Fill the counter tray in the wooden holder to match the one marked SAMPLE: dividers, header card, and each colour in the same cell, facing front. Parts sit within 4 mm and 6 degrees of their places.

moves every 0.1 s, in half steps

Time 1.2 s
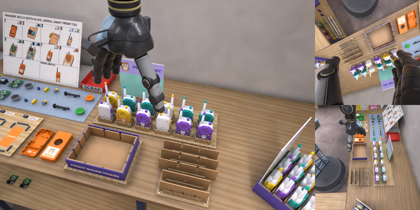C541 R484580357500600500425500566152t500408676i530590678m500590678r470590678e455439270

hold
R510502492500498500500t500503500i500497500m500497500r500497500
R526508478500496500500t500507500i500493500m500493500r500493500
R544514462500490500500t500510500i500490500m500490500r500490500
R560520448500482500500t500510499i500490499m500490499r500490499
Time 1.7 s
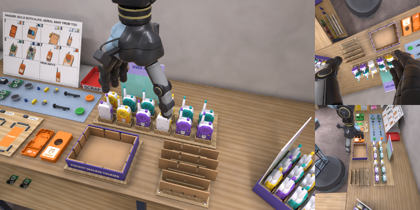C541 R491582351500600500421500562141t500416677i530581679m500581679r470581679e457439268

R568522440500476500500t500509499i500490499m500490499r500490499
R572522437500474500500t500507500i500490500m500490500r500490500
R570522438500474500500t500507500i500490500m500490500r500490500
R570524440500474500500t500507500i500489500m500489500r500489500
R572524439500474498500t500507500i500489500m500489500r500489500
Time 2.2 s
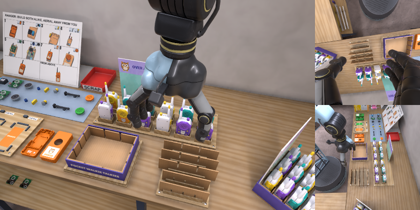C541 R508588335499600500410499543117t500426676i530567678m500567678r470567678e466440262

R572524437500474498500t500508499i500489500m500489500r500489500
R568522440498476500500t500508499i500489500m500489500r500489500
R566522442498476500500t500509499i500488500m500488500r500488500
R558518450500482498500t500509500i500488500m500488500r500488500
R544512462500490498500t500510500i500488500m500488500r500488500
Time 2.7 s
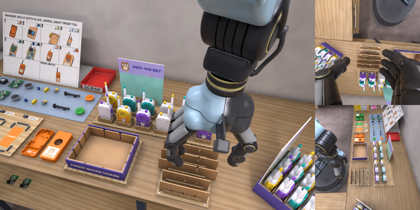C541 R527594319499600500402499521085t500439676i530547678m500547678r470547678e476443255

R524506478t500511500i500488500m500488500r500488500
R510504492t500510500i500489500m500489500r500489500
Rt500510500i500489500m500489500r500489500
Rt500511500i500488500m500488500r500488500
Rt500512500i500488500m500488500r500488500
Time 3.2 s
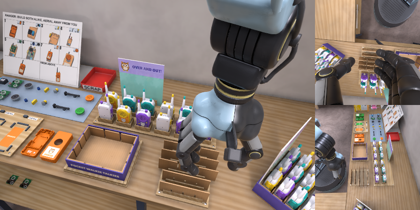C541 R529595317500600500402500520053t500454676i530530678m500530678r470530678e477443254

Rt500512500i500488500m500488500r500488500
Rt500512500i500489500m500489500r500489500
Rt500512500i500495500m500495500r500495500
Rt500512500i500495500m500495500r500495500
Rt500512500
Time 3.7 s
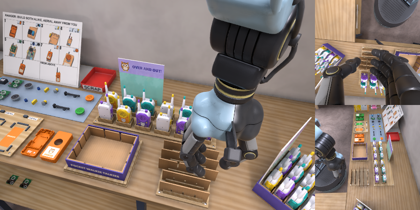C541 R529595317500600500402500520024t500471676i530518678m500518678r470518678e477443254

Rt500512500i500497500m500497500r500497500
Rt500503499i500497499m500497499r500497499
Rt500510496i500493498m500493498r500493498
R500496502500504500500t500502500i500499500m500499500r500499500
R498484506500518500500t500503501i500502501m500502501r500502501
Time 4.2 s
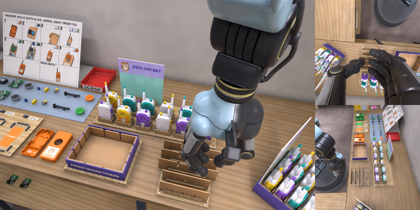C541 R529595317500600500403500523009t500481674i530513677m500513677r470513677e477443254

R498474508500536500500t500497502i500502501m500502501r500502501
R498476512500552500500t500506498i500497499m500497499r500497499
R498484516500560500500t500501500i500501500m500501500r500501500
R500488520500564500500
R500490520500564500500
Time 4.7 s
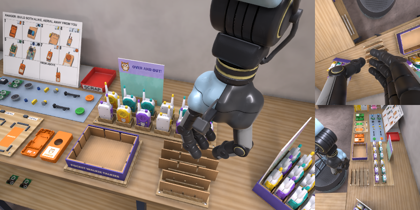C541 R529589321500600500427500569010t500482675i530515678m500515678r470515678e472442258

R498492520502564500500
R498494520502564500500
R498494522500564500500
R498496522500564500500
R498498522500564500500
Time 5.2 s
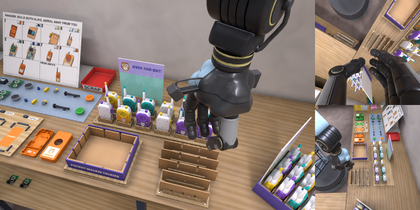C541 R529588327500600500480500598011t500482675i530516678m500516678r470516678e468442264

R500496522500564500500
R500498524500562500500
R498500532500554500500
R496500552500532500500
R495500572500512500500
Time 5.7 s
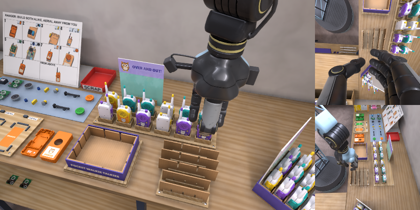C541 R528588337500600500525500597011t500482675i530516678m500516678r470516678e467444271

R495504590
R495514596
R495538590
R495564572
R498588542
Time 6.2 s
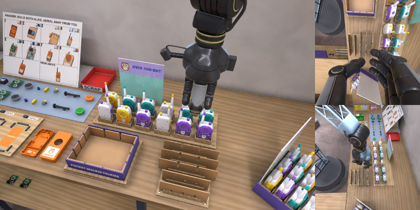C541 R527598360499600499525501597011t500482675i530516678m500516678r470516678e471455287

R500600518
R500604504
R500606500
R500604498
R502596498
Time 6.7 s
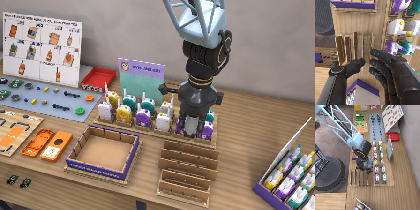C541 R527626361499600499525501597011t500482675i530516678m500516678r470516678e480469299

R500574498
R500548498
R500522498
hold
R500500498
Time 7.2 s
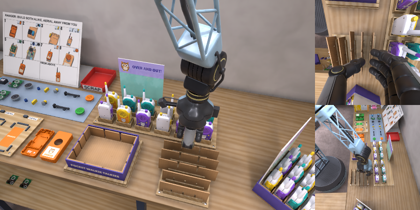C541 R527635361500600500525500597011t500482675i530516678m500516678r470516678e484475303

hold
hold
R500514508
R502528516
R504536520
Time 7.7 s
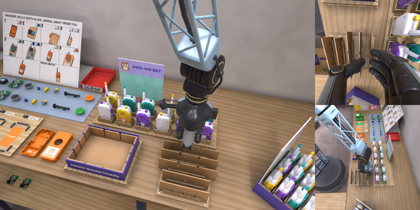C541 R528639363500600500525500597011t500482675i530516678m500516678r470516678e484478305

R504536518500498498500
R500534510e500526522
R500526506e500518516
R500516500e502510508
R500508498e502504502
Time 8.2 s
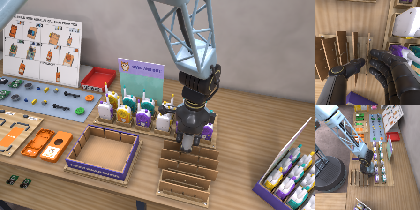C541 R528646365500600500524500597011t500482675i530516678m500516678r470516678e485484310

Re502502500
hold
hold
R500502500t500502500i500497500m500497500r500497500
Rt500504500i500495500m500495500r500495500
hold
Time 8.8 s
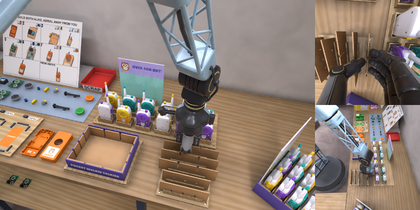C541 R528647365500600500524500597006t500484675i530513678m500513678r470513678e486484310

Rt500504500i500495500m500495500r500495500
Rt500504500i500495500m500495500r500495500
Rt500504500
R500498498t500504498i500498499m500498499r500498499
R500494498t500515492i500493496m500493496r500493496
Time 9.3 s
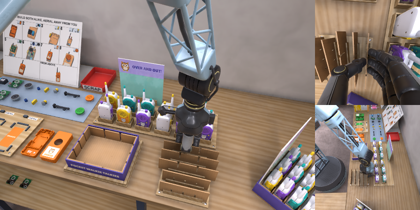C541 R528646365501600500524500597000t500486676i530509678m500509678r470509678e486484310

R500474500t500525486i500488493m500488493r500488493
R498452500t500526485i500486493m500486493r500487493
R484430500t500525486i500486494r500486494
R466422502502500500500
R440436506502500498500t500524487
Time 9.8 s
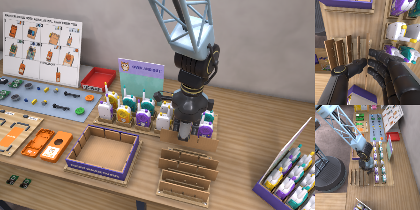C541 R523631366501600501524498597000t500489674i530509677m500509677r470508677e480474305

R416460507502500498500
R400482509502500498500
R398492509504500496500
R400494509
R400494509502500498500
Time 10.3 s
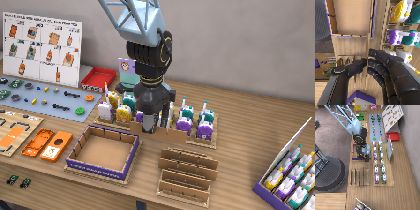C541 R496626368504600504524495597000t500489674i530509677m500509677r470508677e463464305

R398494509504500498500
R398494507504500496500
R398494507504500496500
R400496509
R402502509502498498500
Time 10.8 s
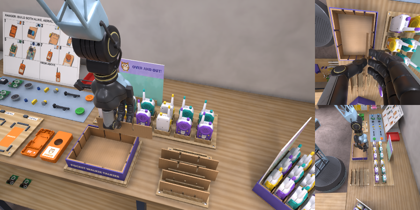C541 R469625371507599507524491597000t500489674i530509677m500509677r470508677e444459307

R410512507502498498500
R438522504502500498500
R470528502
R490522500
R498510500
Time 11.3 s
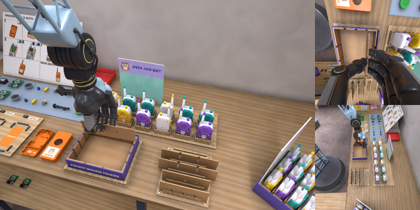C541 R457631372509599509523490597000t500489674i530509677m500509677r470508677e434461311

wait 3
R500500500
hold
hold
R498502500
R494504500
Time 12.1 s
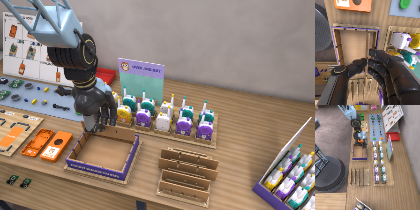C541 R457631371508599509523490597000t500489674i530509677m500509677r470508677e434461312

R492506500500500498500
R492508502
R494508502
R498508500
R498510500
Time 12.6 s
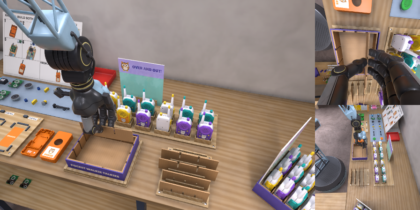C541 R456633372509599508523490597000t500489674i530509677m500509677r470508677e432462313

R498512500
R498512500
R498510500
R500512500502500502500
R502516500502500504500
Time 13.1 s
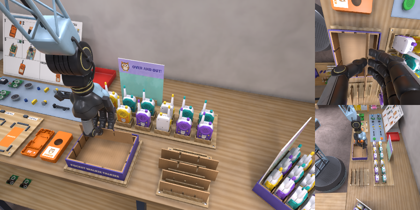C541 R455636372509599509523489597000t500489674i530509677m500509677r470508677e433465315

R506524498502500506500
R506528498502500508500
R504532498502500508500
R504532498
R502524500
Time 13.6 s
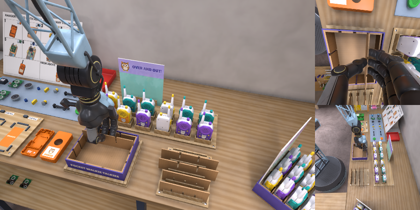C541 R456644372504599510524489597000t500489674i530509677m500509677r470508677e442470318

R500518500
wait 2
Rt500523488i500485493
hold
Rt500518491i500489495m500490495r500489495
Rt500506498i500496499m500496499r500496499
Rt500499500i500501500m500501500r500501500
hold
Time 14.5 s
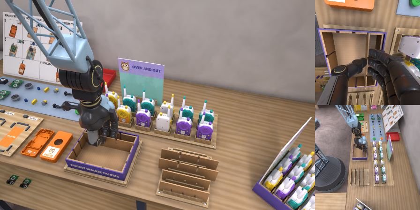C541 R456646372503599511524489596000t500488675i530509678m500509678r470509678e442471320

R500502500i500501500
Rt500500499m500501500r500501500
Rt500498500i500503500m500503500r500503500
Rt500497500
hold
Ri500503500m500502500r500503500
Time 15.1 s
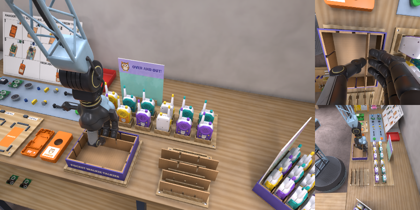C541 R456647372503599510524489597005t500484674i530513678m500513677r470513678e442471320

R500496500t500499501m500502500
R502474498t500499501i500502500m500502500
R512452496t500499501r500502500
R546452488498500502500i500501500m500501500
R584470481496500502500t500499500
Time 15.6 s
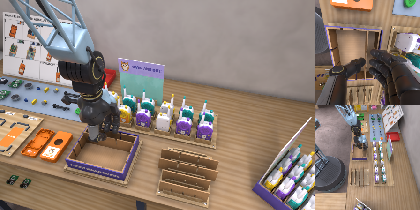C541 R458640371504599511524489597009t500483675i530515678m500515678r470516678e445466314

R608488477494500502500
R610494477494500502500
R608498477496500502500e566510482
R610500475496500502500e564512482
R608500475494500500500e566514482
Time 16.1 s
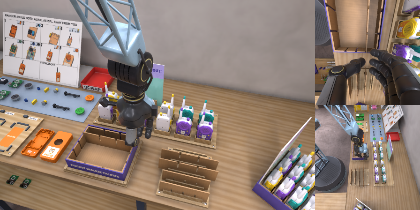C541 R489637364501600506524494597010t500482675i530516678m500515678r470516678e464467308

R608500475494500500500e564516482
R608500477494500500500
R608502477496500502500
R604514477496500502500
R594528479
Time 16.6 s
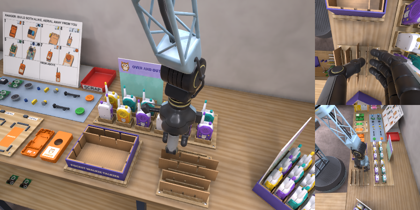C541 R518638358500600501523499597010t500482675i530516678m500515678r470516678e482473303

R556540488
R520542496
R500528500500500498500
R498512500
hold
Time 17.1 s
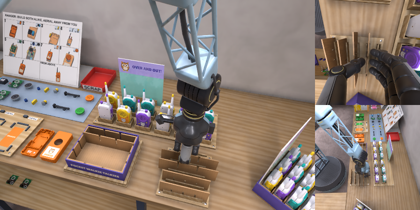C541 R526646356500600500523500597010t500482675i530516678m500515678r470516678e488480304

R500500500
hold
hold
hold
R498498500500502500500i500499500m500499500r500499500
Rt500504500i500496500m500496500r500496500
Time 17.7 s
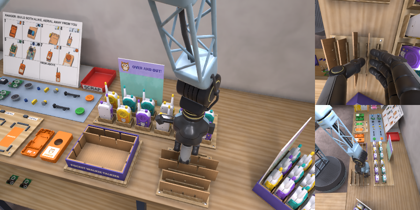C541 R525646356500600500524500597010t500482675i530515678m500515678r470516678e488480305

hold
Ri500496500m500496500r500496500
Rt500504500i500495500m500496500r500496500
Rm500496500r500496500
R498498500t500499500i500495500m500496500r500496500
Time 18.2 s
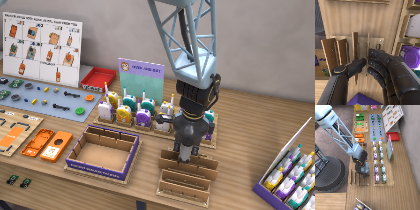C541 R525646356500600500524500597000t500486676i530510678m500510678r470510678e488480305

R500492500t500504498i500498499m500498499r500498499
R500474500t500515493i500493497m500494497r500494497
R498452498t500526487i500489494m500489495r500489495
R484432500t500527485i500486493m500487494r500487494
R468422502500500498500m500486494
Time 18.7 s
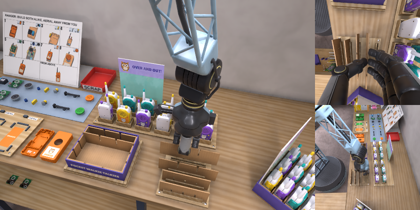C541 R523634356500600501524499597000t500489674i530509678m500509677r470509677e484473301

R440438504502500498500r500486494
R416460509502500498500t500525487
R404480509502500496500
R400490511504500496500
R398494509
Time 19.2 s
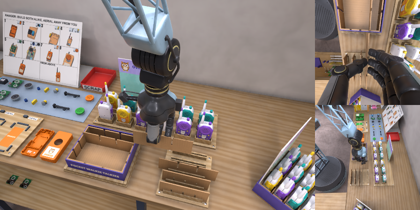C541 R500626359504600504524495597000t500489675i530509678m500509677r470509677e467461300

R400494507502500498500
R398496509504498496500
R398494509504498496500
R400494509504500498500
R400496509504500498500
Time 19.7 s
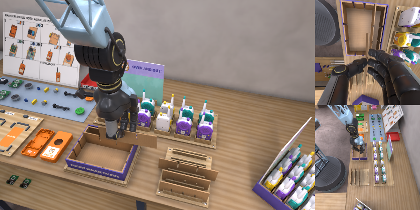C541 R472625361507599507524491597000t500489675i530509678m500509677r470509678e448456302

R402504509
R410512507502500498500
R440522506
R470526502
R490522500500498500500
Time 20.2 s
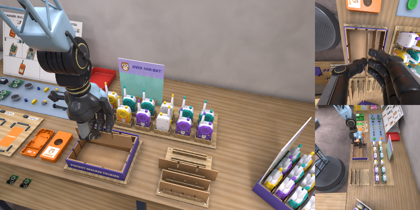C541 R456630363508599508523490597000t500489675i530509678m500509678r470509678e434457307

R498510500
R500502500
hold
hold
hold
hold
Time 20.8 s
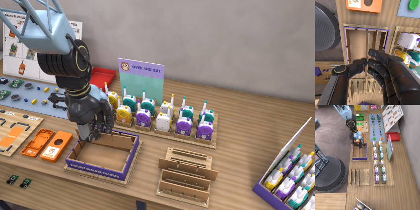C541 R456630363508599509523490597000t500489675i530509678m500509678r470509678e434458308

R496502500502502498500
R492506500502504498500
R490508500
R492508500500502500500
R496508500
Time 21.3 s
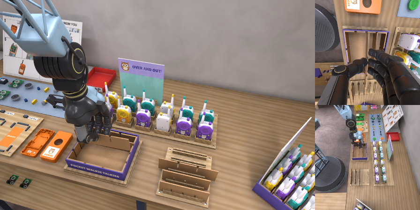C541 R454632363509599509525489596000t500489675i530509678m500509678r470509678e432459309

R496508500
R498510502
R500510500
R498510500
R498510500t500524487m500485493
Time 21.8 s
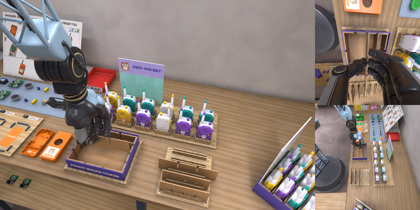C541 R453635363509599509525489596000t500489675i530509678m500509678r470509678e431460311

R500514500500500502500
R502518500502500504500
R506524498502500506500
R506528498502500506500
R506530498502500506500
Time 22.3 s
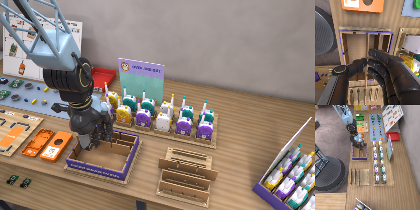C541 R454641363505599510525489596000t500489675i530509677m500509677r470509678e437464314

R502532498
R502526500
R500518500500500502500
R500508500
hold
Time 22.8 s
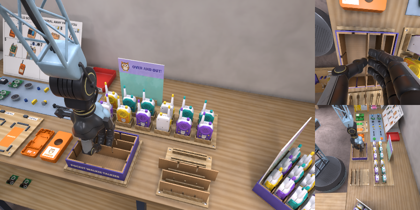C541 R454646363503599511526489596000t500489674i530508677m500509677r470509678e442468317

hold
Rt500518491i500489496m500489495r500489495
Rt500506497i500496498m500496498r500496498
Rt500499500i500501500m500501500r500501500
hold
Ri500501500m500501500r500501500
Rt500499500
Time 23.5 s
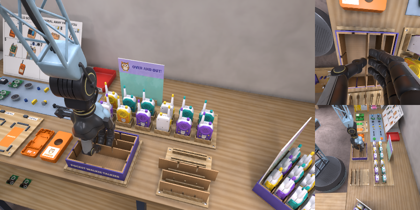C541 R454646363503599511526489596001t500487675i530511678m500511678r470512678e442468317

Rt500497500i500503500m500503500r500503500
Rt500496500i500503500m500503500r500503500
hold
Ri500503500m500503500r500502500
R500496500t500499501r500502500
R502474498i500502500
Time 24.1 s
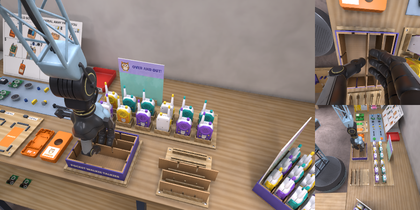C541 R454646363504599511526489596008t500483675i530514678m500515678r470515678e442468317

R512452496
R546454488t500499500
R584470481496500502500i500501500
R606486477494498502500t500499500
R610494475494498502500
